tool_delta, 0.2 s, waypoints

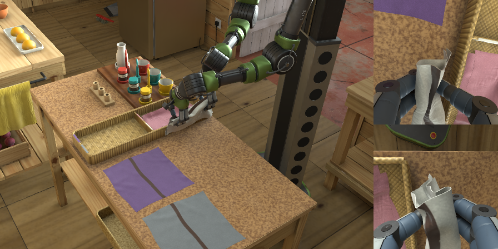R 121 1076 1506, 10 98 -15, 63 -17 -75, 0, tips 0 -4 142, 12 7 144, -12 6 145. L -3 1076 1402, -7 100 6, -64 -9 76, 0, tips 0 3 141, 12 -6 144, -12 -8 145. Base. Camera 1183, 2 61 79, 100 -3 0

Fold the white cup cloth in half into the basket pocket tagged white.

R502477512500499504500t500512494i500489495m500489495 L498524518500500503500t500489494i500510495m500512495 B500500500
